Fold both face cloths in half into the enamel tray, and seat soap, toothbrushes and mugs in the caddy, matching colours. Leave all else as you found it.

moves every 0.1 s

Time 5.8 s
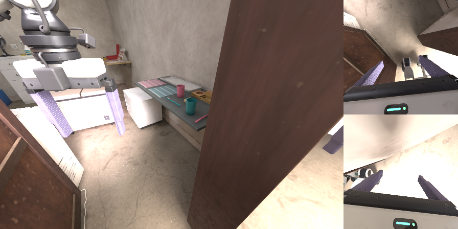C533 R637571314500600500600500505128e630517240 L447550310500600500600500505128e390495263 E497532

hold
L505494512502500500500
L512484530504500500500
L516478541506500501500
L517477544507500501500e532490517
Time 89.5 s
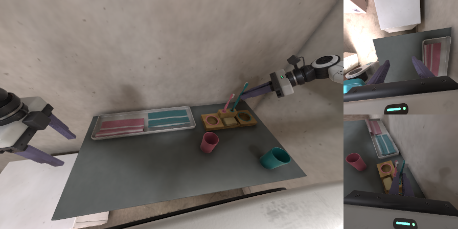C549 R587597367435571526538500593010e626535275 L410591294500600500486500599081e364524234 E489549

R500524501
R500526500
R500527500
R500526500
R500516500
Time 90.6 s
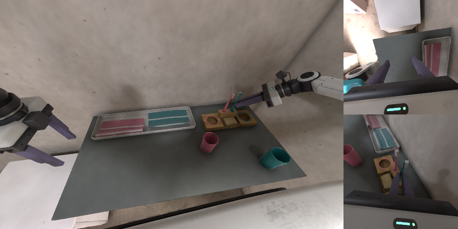C549 R586610367434570526538501593010e624539279 L410591294500600500486500599081e364524234 E489549

hold
hold
hold
R506492497
R516482494
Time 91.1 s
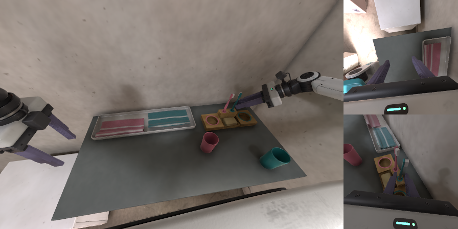C549 R588610366434571526538501593028e624539278 L410591294500600500486500599081e364524234 E489549

R519472492
R515464492500499499500e506488490 Le500501500
R506458492499497496504
R497452492498496494500
R488452488497494493515
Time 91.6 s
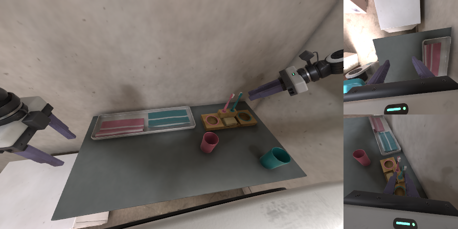C549 R593589362438575523535500594028e627533272 L410591294500600500486500599081e364524234 E489549

R480455482496493491500
R473464476496492489527
R466475470496491488500
R462485467497491487512
R460493466498491487500e498491502
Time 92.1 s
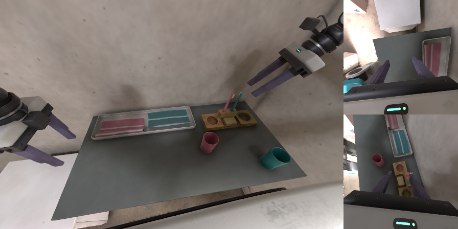C549 R577571348453588510521500598067e628528270 L410591294500600500486500599081e364524234 E489549

R459500465497490488512e496490506
R459505464497490488500e494490510
R460510465498491488510e492490513
R461515467499491488500e489489517
R463523469499491488500e486489521
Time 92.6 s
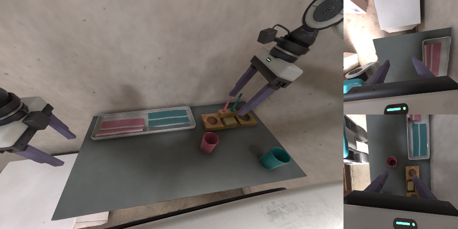C549 R555575329476597501504500600089e624523276 L410591294500600500486500599081e364524234 E489549

R468532472500492488500e482489524
R474540478500492490500
R481546483500493492500
R488551488500494493500
R493553493501495493500
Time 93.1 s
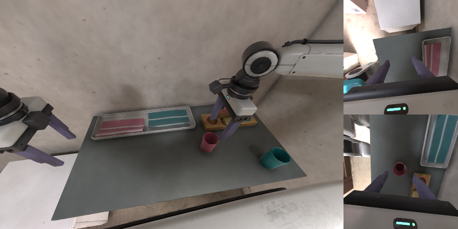C549 R542599317496600499490500599089e614521290 L410591294500600500486500599081e364524234 E489549

R496541496501497496500e487507515
R498518499500499499500
R500503500
hold
hold
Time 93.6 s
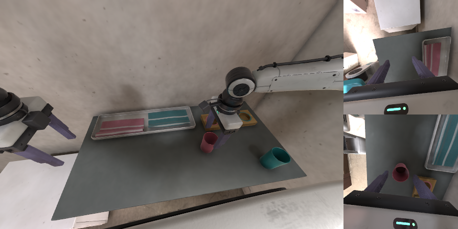C549 R541609316500600500487500599089e610523294 L410591294500600500486500599081e364524234 E489549

hold
hold
R500499501
hold
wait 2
R500517500
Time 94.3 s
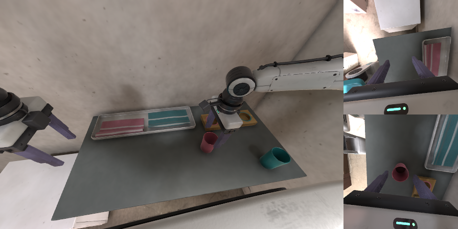C549 R541610317500600500487500599089e610523294 L410591294500600500486500599081e364524234 E489549

R500534500
R500536499
R500529500
R500516500
hold
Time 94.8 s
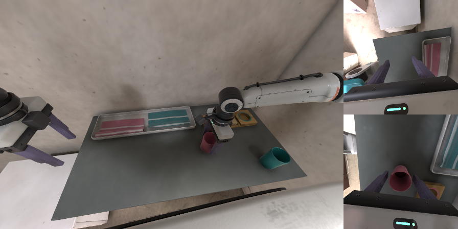C549 R541625317500600500487500599089e608530297 L410591294500600500486500599081e364524234 E489549

hold
R500500500500500500460
R500500500500500500460
R500500500500500500460
hold
R500500500500500500460
R500500500500500500460
